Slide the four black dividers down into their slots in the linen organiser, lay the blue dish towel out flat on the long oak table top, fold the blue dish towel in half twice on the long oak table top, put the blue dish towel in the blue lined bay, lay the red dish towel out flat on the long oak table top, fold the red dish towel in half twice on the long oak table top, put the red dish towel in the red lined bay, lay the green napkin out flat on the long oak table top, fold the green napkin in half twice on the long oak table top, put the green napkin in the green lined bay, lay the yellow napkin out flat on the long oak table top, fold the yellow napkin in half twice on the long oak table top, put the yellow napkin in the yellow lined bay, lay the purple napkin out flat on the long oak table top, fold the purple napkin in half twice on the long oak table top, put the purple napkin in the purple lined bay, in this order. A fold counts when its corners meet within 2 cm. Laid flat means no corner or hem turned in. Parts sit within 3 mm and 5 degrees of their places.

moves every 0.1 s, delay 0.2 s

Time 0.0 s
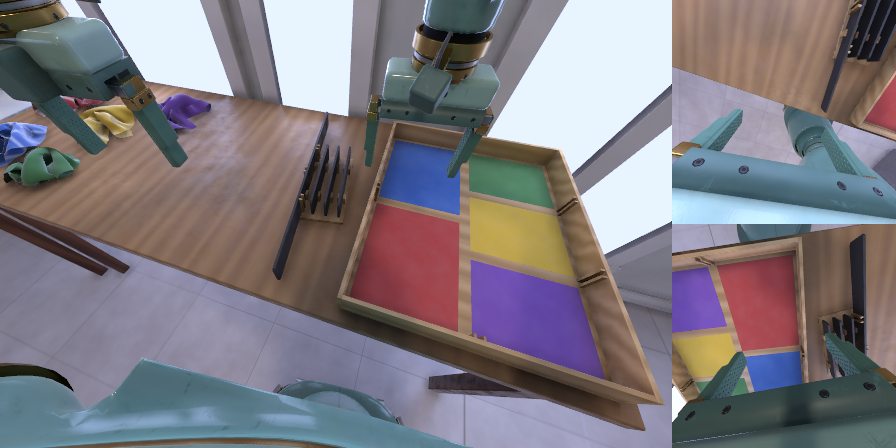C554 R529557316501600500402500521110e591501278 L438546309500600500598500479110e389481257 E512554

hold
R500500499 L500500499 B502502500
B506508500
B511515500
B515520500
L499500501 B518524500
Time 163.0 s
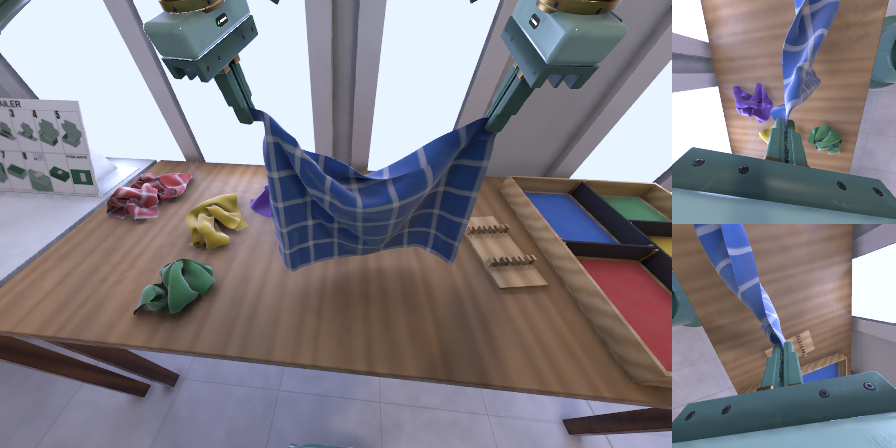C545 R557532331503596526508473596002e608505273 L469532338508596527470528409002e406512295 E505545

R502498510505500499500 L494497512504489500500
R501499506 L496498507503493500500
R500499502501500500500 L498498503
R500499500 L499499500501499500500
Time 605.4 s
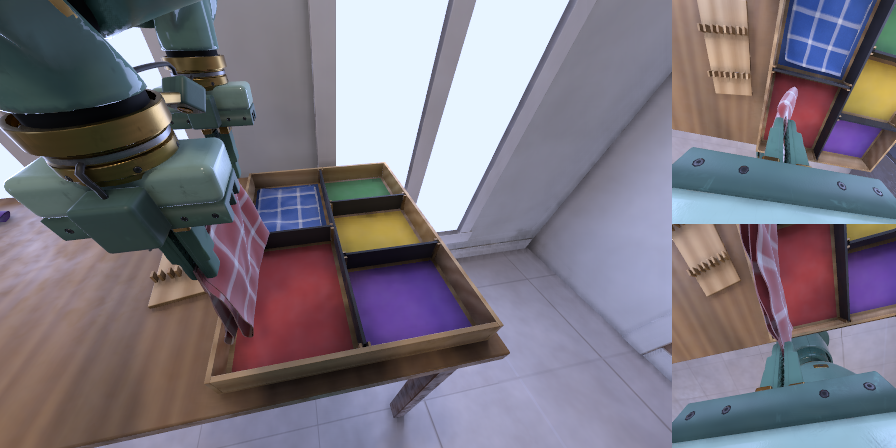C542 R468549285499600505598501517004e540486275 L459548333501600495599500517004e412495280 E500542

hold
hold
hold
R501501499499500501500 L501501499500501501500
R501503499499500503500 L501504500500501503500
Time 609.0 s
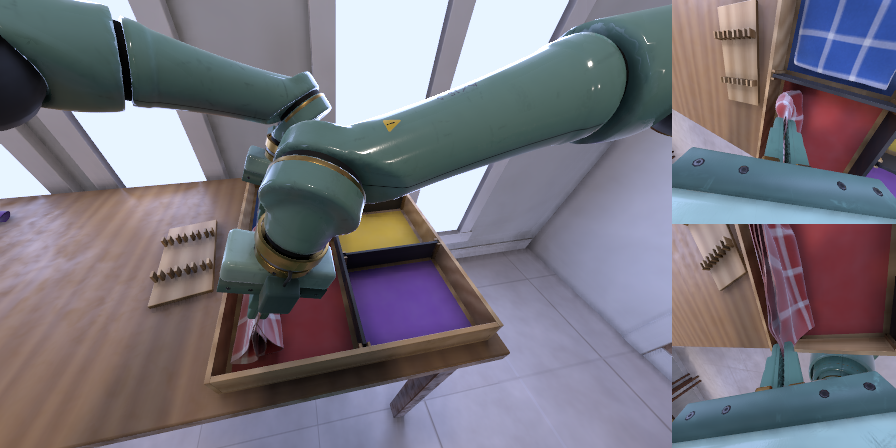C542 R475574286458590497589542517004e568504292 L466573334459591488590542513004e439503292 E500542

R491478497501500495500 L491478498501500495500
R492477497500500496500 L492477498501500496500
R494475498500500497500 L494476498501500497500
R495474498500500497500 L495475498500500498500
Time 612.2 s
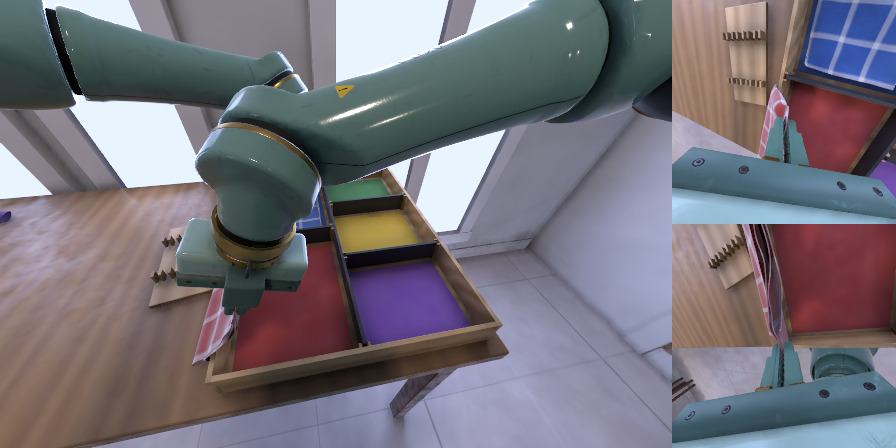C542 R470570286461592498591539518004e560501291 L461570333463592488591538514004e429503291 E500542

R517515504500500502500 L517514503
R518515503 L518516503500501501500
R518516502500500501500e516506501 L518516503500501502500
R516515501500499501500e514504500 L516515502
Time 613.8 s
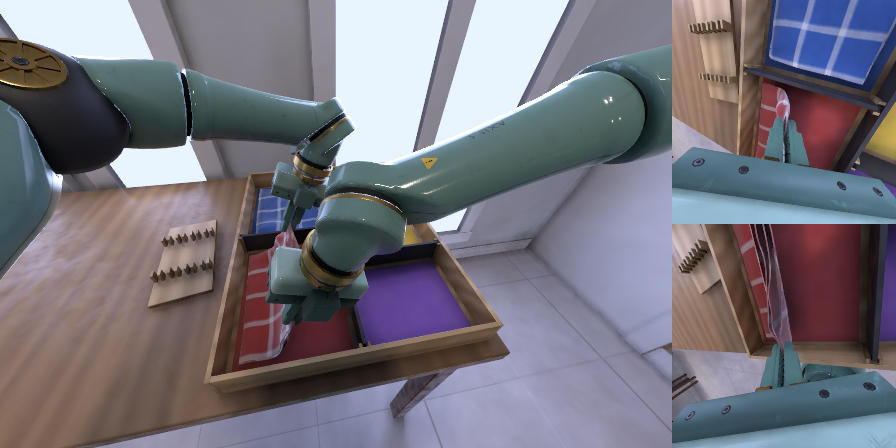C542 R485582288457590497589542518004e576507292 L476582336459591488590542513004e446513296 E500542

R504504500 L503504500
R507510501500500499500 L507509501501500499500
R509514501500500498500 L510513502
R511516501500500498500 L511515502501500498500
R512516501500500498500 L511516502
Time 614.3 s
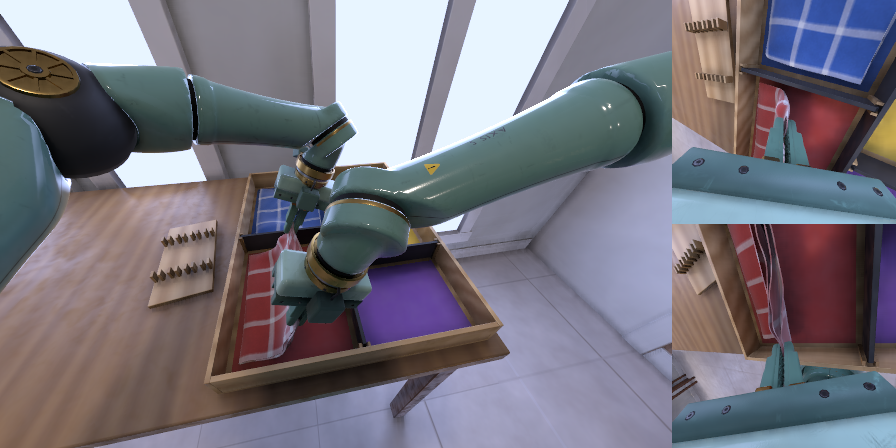C542 R487585289458591497589542518004e577508293 L478584336460591488590541514004e447515297 E500542

R512517501500500498500 L512517502500500498500
R512517501500500497500 L512517502501500497500
R513518501501500495500 L512518502501500494500
R512517501502501492500 L512518502502500492500
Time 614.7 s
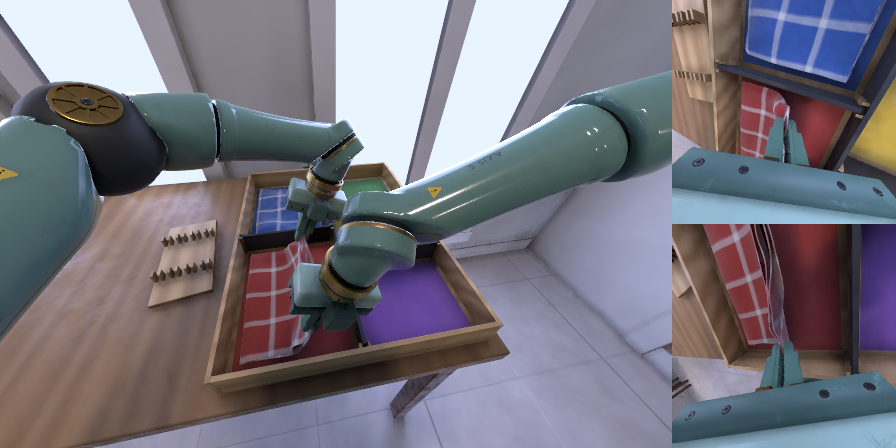C542 R491592289461592497590539518004e579511294 L483591337463592488591539514004e451521298 E500542

R511517501502501490500 L511517502502500491500
R511516501502500490500 L510516502502500491500
R508511501501500493500e487495500 L508513502502500492500
R505507500500501495500e491496500 L505510501501500494500
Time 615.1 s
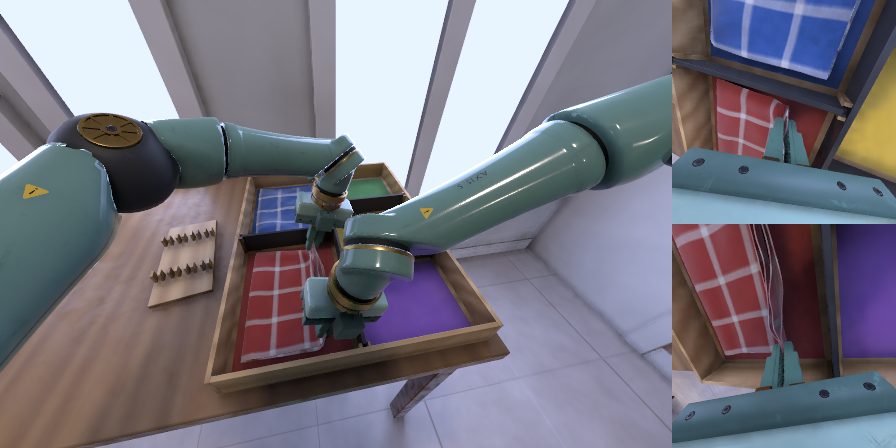C542 R497600290471596500594529518004e576511294 L488599338472596490595529515005e449526300 E500542

R503505500 L502508500
R502504500500500498500
R502504500
L501505500
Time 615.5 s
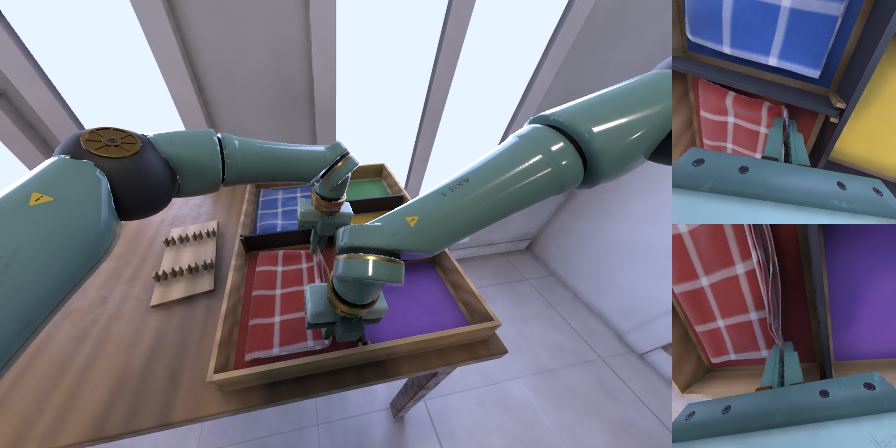C542 R499604292477597501596522518004e572511295 L490603339479597491596522516006e447529301 E500542

R502504500500500499514 L501505500500500499514
R502503500 L501505500500500499512
hold
R499498499
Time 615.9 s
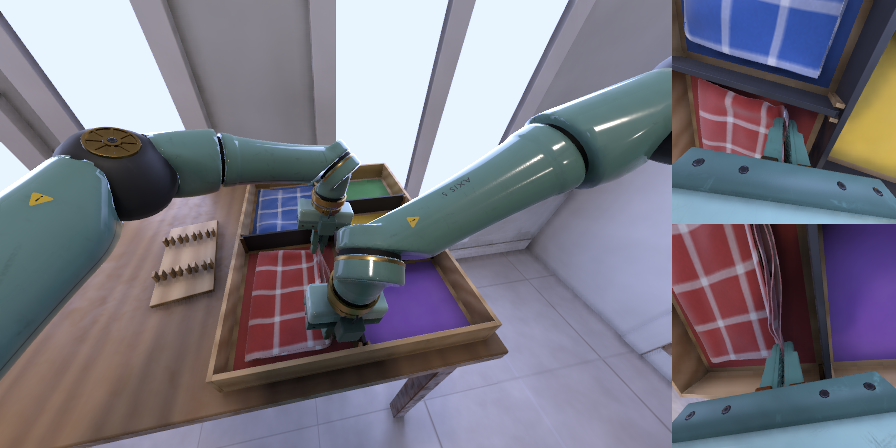C542 R499604291477597502596522518010e572511295 L490603339479597492596522516010e448529301 E500542

hold
L500498499500500499500
hold
hold
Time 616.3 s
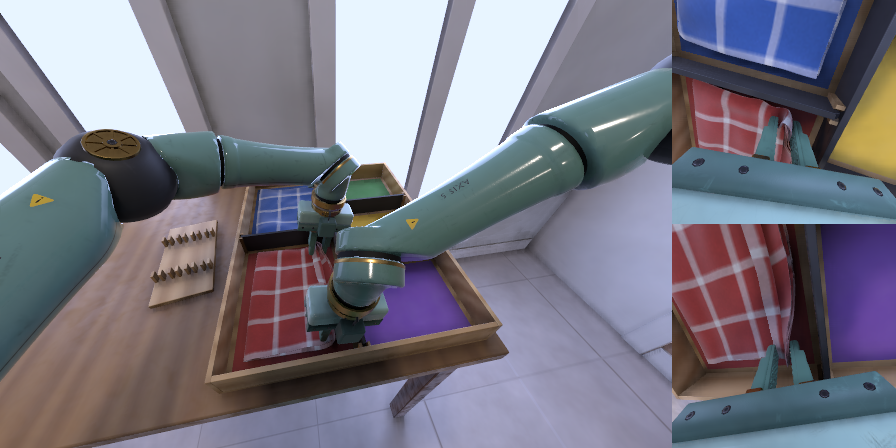C542 R499604291478598502596521518018e572511295 L490604339480598492596521516018e447530300 E500542

hold
hold
L500500500
hold
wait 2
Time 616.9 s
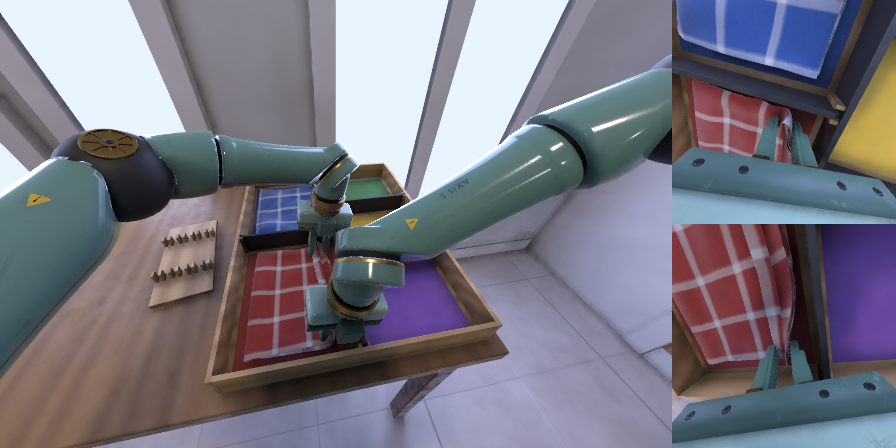C542 R499604291478598501596521518018e572510295 L490604339481598491597521516018e446530300 E500542

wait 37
R500499500 L499499499
R499498500 L499498499
L500497499
R500498499
hold
hold
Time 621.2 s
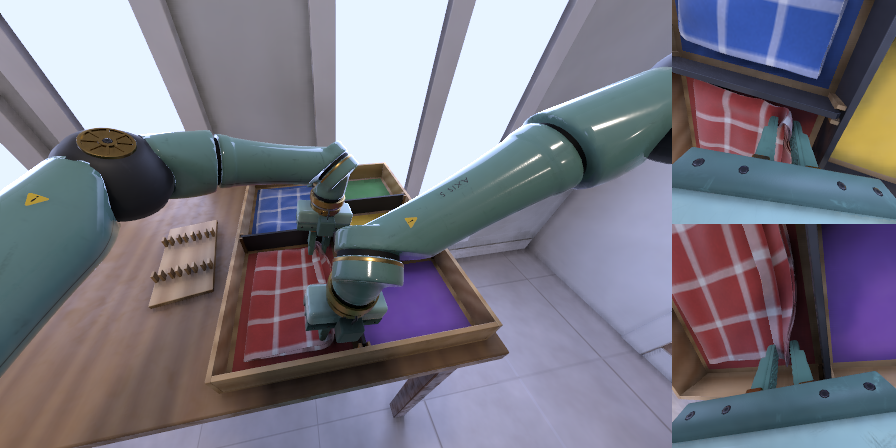C542 R499604291478598501596521518018e572510295 L490603339481598491597521516018e446529300 E500542

hold
R500497499 L501497500
R501493500 L501493500
R502488500 L502487500
R503484500 L503484500
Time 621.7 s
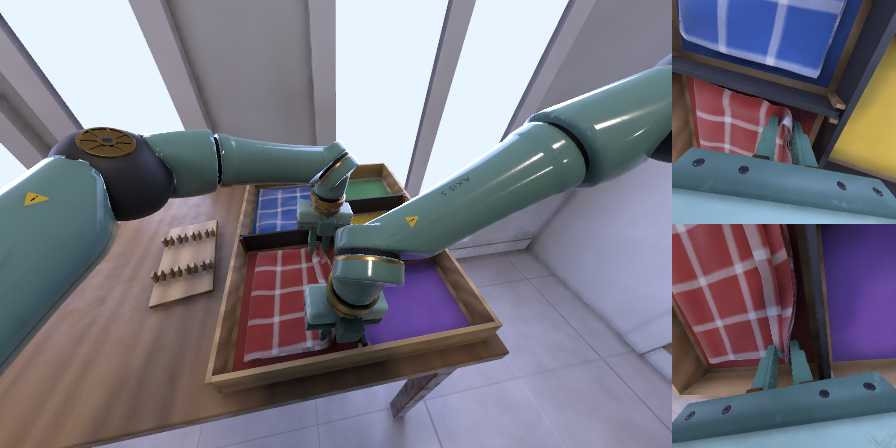C542 R499603291478598501596521518018e572510294 L490603339481598491597521516018e446529300 E500542

R501482499500500498500 L502482500500500498500
R500482499500500496500 L500481500501500496500
R497482499501500494500 L497482499501500494500
R495484499501500492500 L496483497501500493500
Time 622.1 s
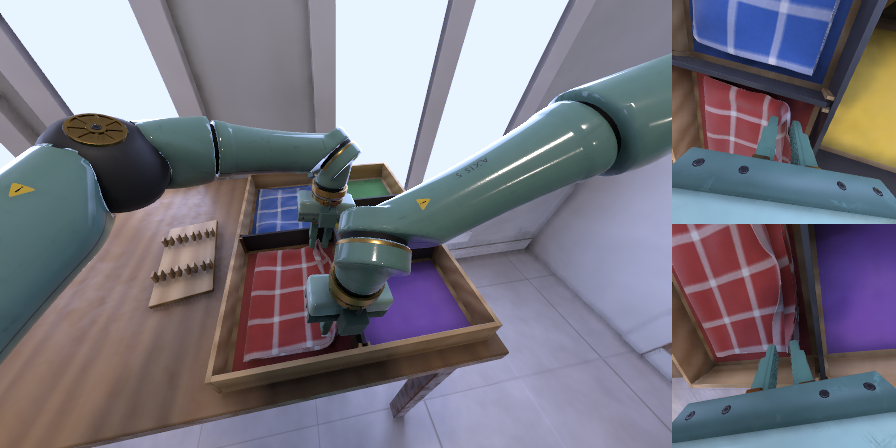C542 R500597291479598501596520518018e574506293 L491596339482598491597520516018e446526300 E500542

R496488499501500494500 L496487498501500494500
R498492499501501496500 L498492499501500496500
R500496499 L500496500
hold
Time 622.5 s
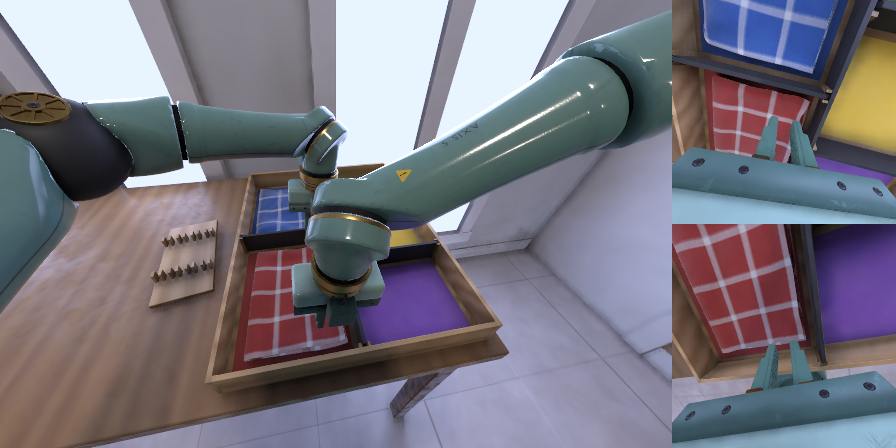C542 R499590291488599503598511518018e569501290 L490590339491599493598510516018e439522299 E500542

hold
hold
R501498501500497500522 L497499497500497500522
R504496502500494499500 L493497494501494500500
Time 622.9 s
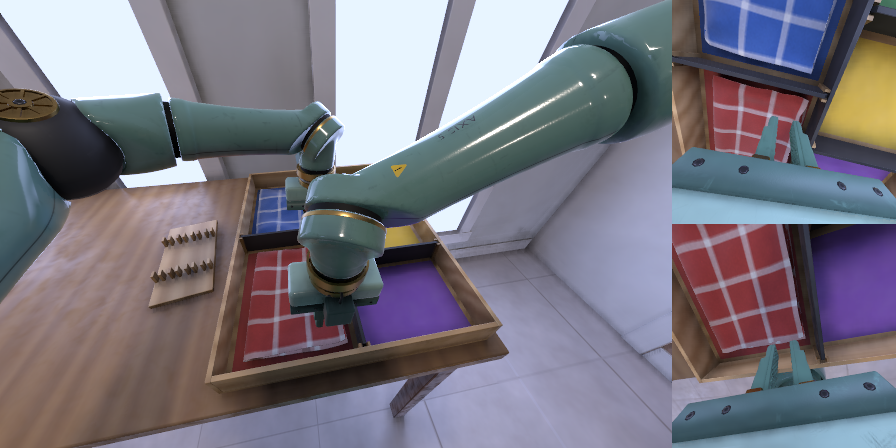C542 R499589291490599503598509517018e568500290 L490589339492599494598509516018e438521299 E500542

R507493503500490498500 L488494492501490499500
R509491505500486498500 L484492490502486499500
R511491505500484498500 L481491489502484499500
R512491505500483497500 L481490488502483498500
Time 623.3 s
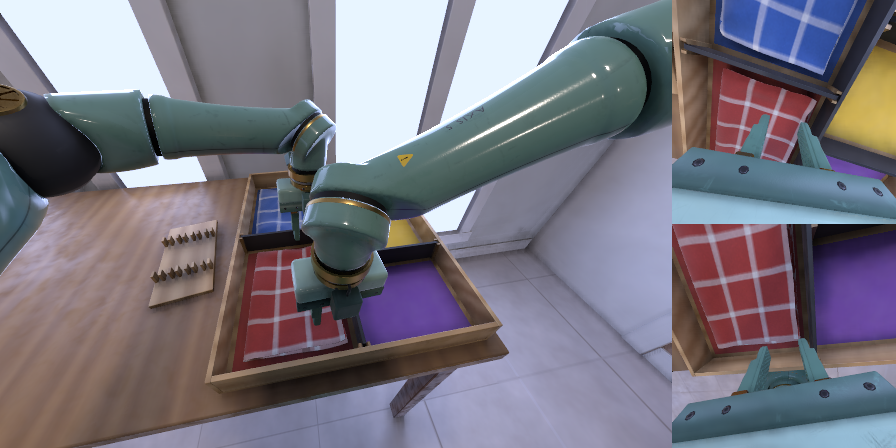C542 R501587292491600502595508529040e569499289 L486587336494600494596508528040e433520298 E500542

R512491506500483497500 L480489488502483498500
R512491506499483497500 L480490489502483499500
R512492506499483497500 L481491490502483499500e474499491
R512492507500483497500e506495495 L481491490502483499500e475500491
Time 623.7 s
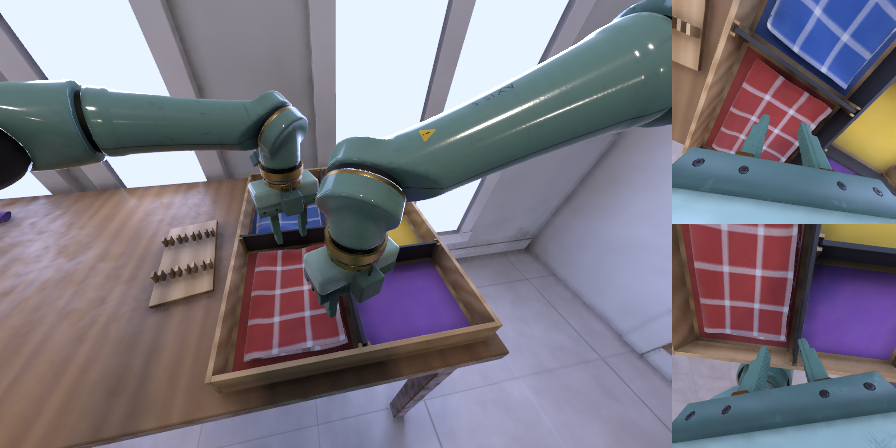C542 R506583295495600501585504552040e574498288 L477583331497600496585504552040e420518295 E500542

R512493507500483497500 L484491488502483499500
R513493506500483497500 L488491485502483499500
R514494507500483498500 L492495484501483500500
R514495509500482499500 L496497486500482500500
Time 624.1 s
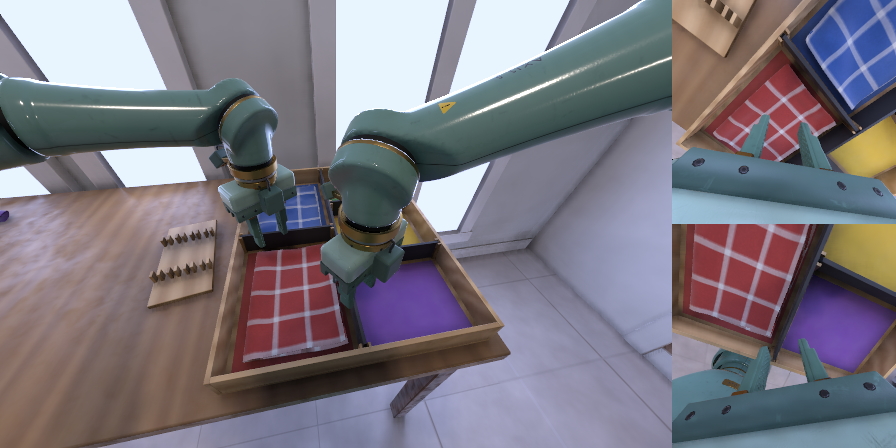C542 R511579297499600499569501573040e577496286 L470579326500600500569500572040e410516290 E500542

R514496508500482500500 L500497487499482500500
R514497507500483500500 L503498486499483500500
R515498507500483500500 L505498485500483500500
R515499508500483500500 L506498485500483500500
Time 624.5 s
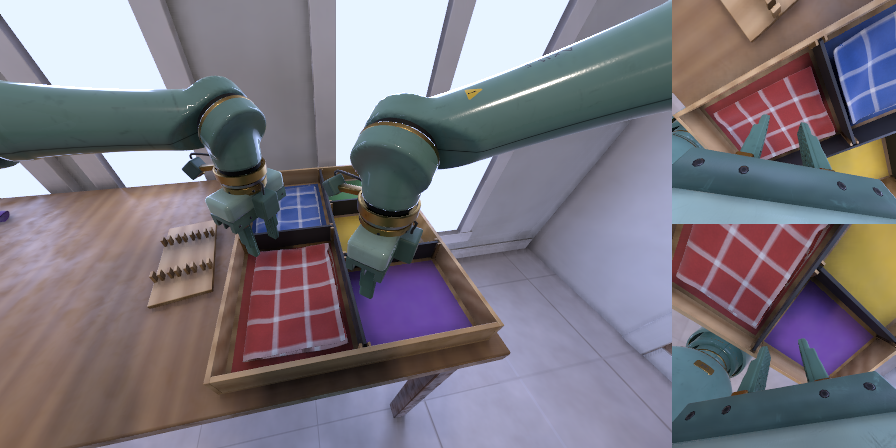C542 R518578301500600499547501588040e582496284 L469577320500600500547500588040e405516288 E500542

R515499509500482499500 L506498485500483500500
R514498509500483499500 L506499484500483500500
R513498508500483500500 L505498485500483499500
R513499507500485500500 L505498487500484499500
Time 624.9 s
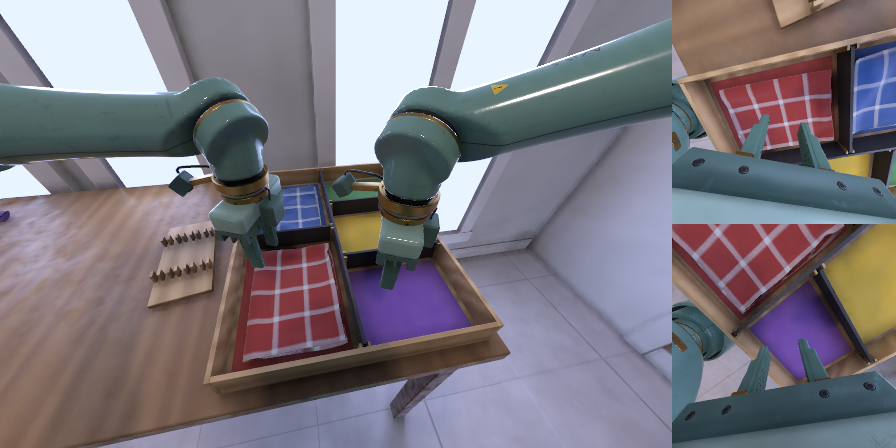C542 R524577305500600499522501598040e588497283 L471577314500600500523500597040e404516287 E500542

R510499505500489500500 L504498490499488500500
R506499504501493500500 L504499493499493500500
R503499502501496500500 L502499497500497500500
hold
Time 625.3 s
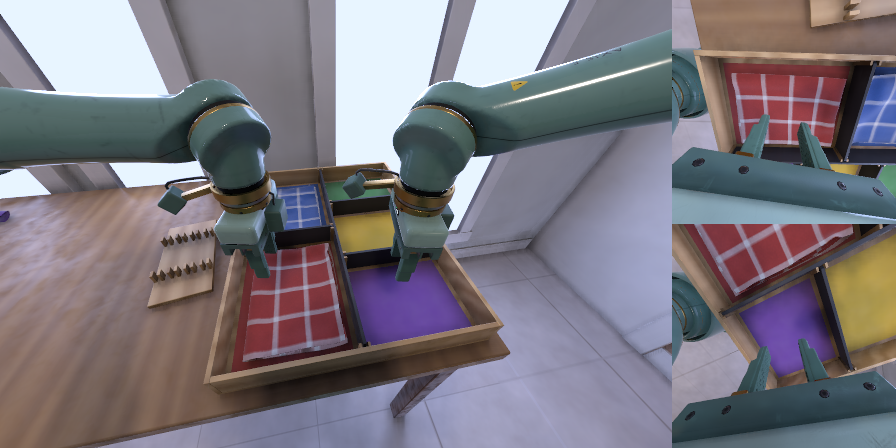C542 R529577308500600499502501600040e592498282 L473576309500600500502500600040e404517288 E500542

hold
L500500499
hold
B500502500
B500505501
B499509501
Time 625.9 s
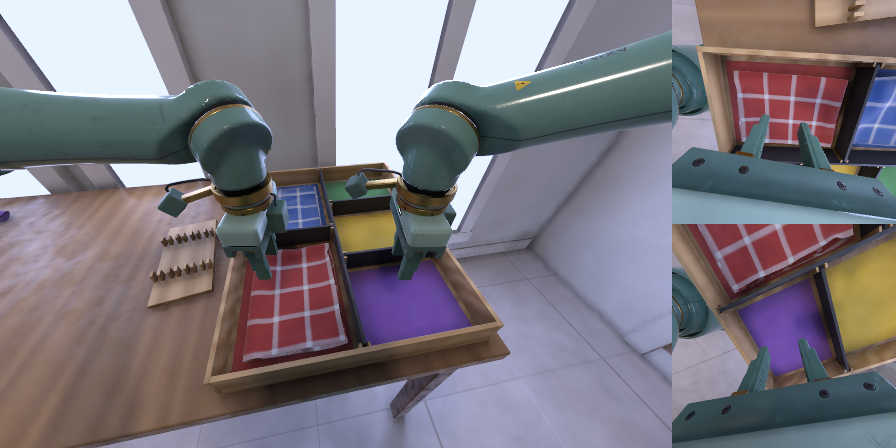C542 R529577308500600500500500600040e593498282 L474576308500600500500500600040e404517288 E500542

B498513501
B498517502
B498521502
B498524502
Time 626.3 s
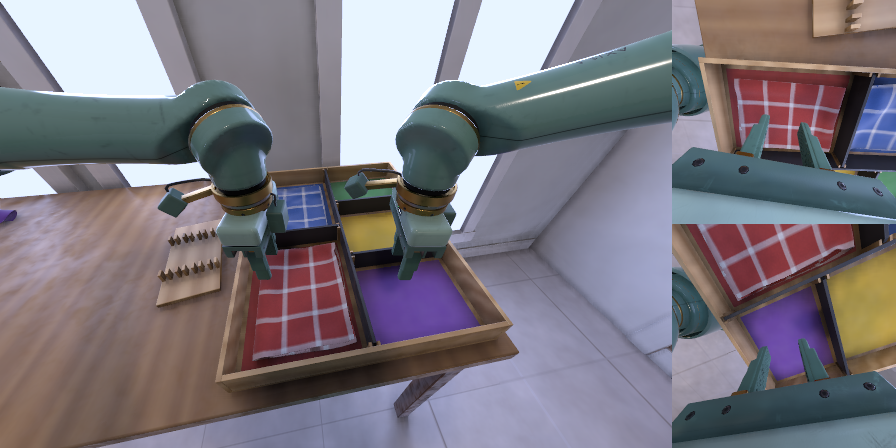C542 R529577308500600500500500600040e594498282 L474576308500600500500500600040e405517288 E500542

B497527503
B497531503
B497535504
B496538504
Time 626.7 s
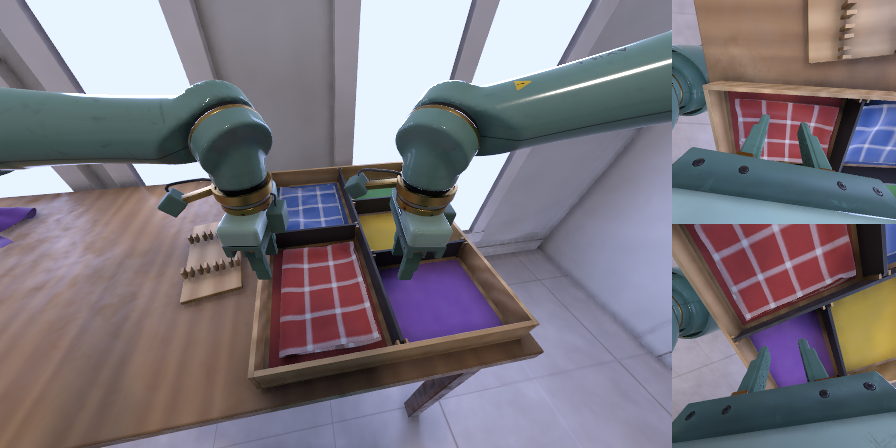C542 R529577308500600500500500600040e594498282 L474576308500600500500500600040e406517288 E500542

B495541504
B495544505
B495547505
B495550505
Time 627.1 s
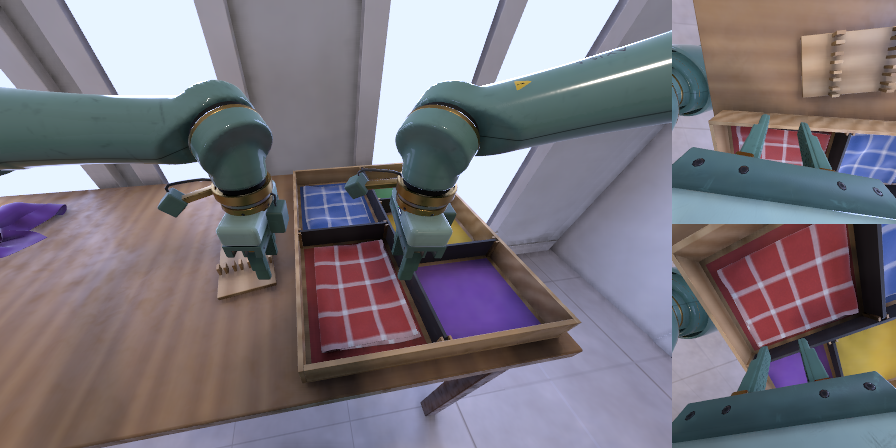C542 R529577308500600500500500600040e595498282 L474576308500600500500500600040e407517288 E500542

B495553505
B495555505
B494556506
B494558506
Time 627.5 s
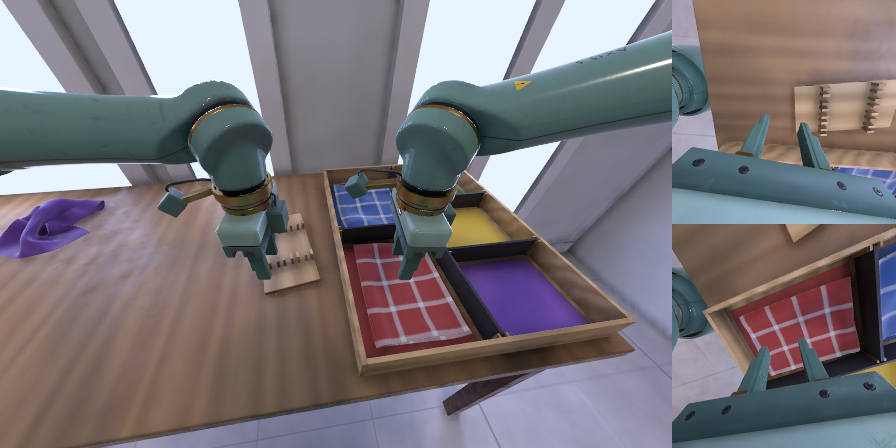C542 R529577308500600500500500600040e596498282 L474576308500600500500500600040e407517288 E500542

B494561506
B493562507
B493563507
B493564507
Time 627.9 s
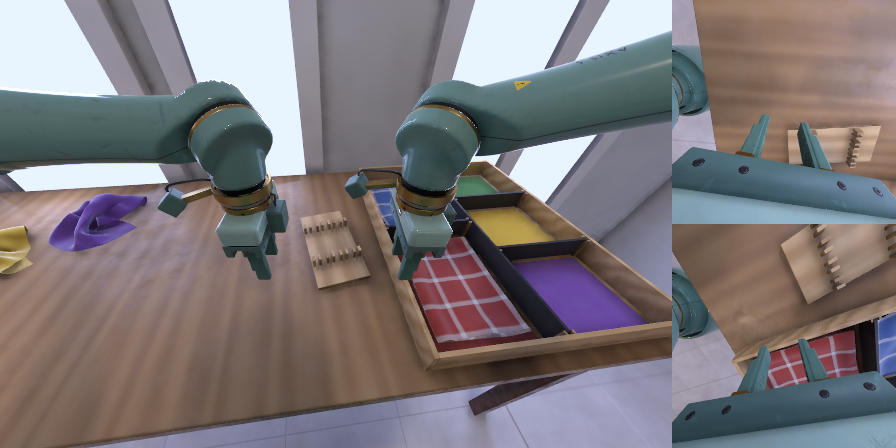C542 R529577308500600500500500600040e596498282 L474576308500600500500500600040e408517288 E500542

B493566507
B493567507
B493566507
B493567507
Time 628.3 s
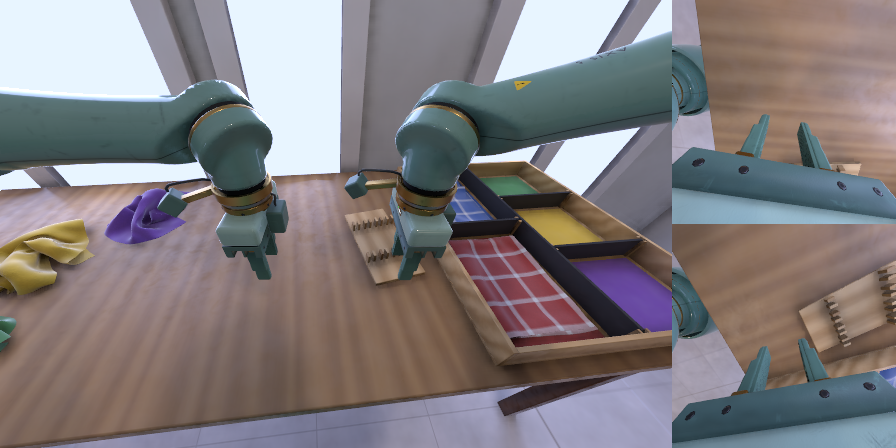C542 R529577308500600500500500600040e597498282 L474576308500600500500500600040e408517288 E500542

B493567506
B493567507
B493567507
B493566507
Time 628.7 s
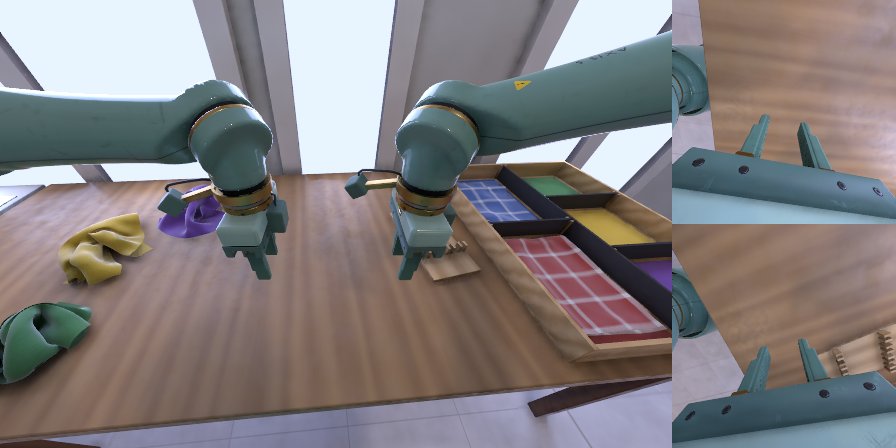C542 R529577308500600500500500600040e597498282 L474576308500600500500500600040e408517288 E500542

B493565507
B494564506
B494563506
B493561507
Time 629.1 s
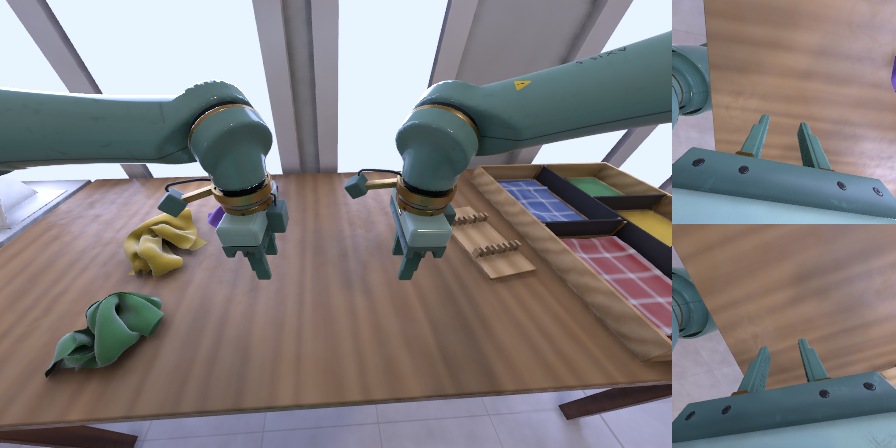C542 R529577308500600500500500600040e597498282 L474576308500600500500500600040e408517288 E500542

B493560506
B494558506
B495556506
B495553506
